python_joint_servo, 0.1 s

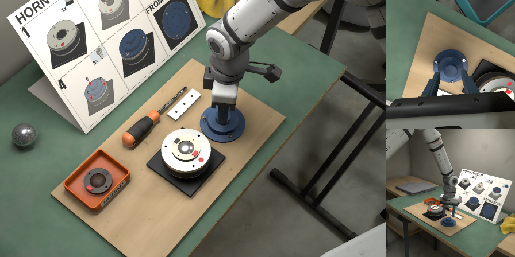R joints -16 43 109 0 28 -38, 549 139 70, 0 0 -100, -81 58 0, 46. Torso joints 587. Camera 0 494 1014, 48 -24 -84, -45 -89 1
arm.servo_j([-0.277, 0.756, 1.897, -0.006, 0.490, -0.669])
arm.gripper.move(0.046)
torso.move(0.587)

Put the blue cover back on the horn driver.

arm.servo_j([-0.277, 0.760, 1.897, -0.007, 0.484, -0.665])
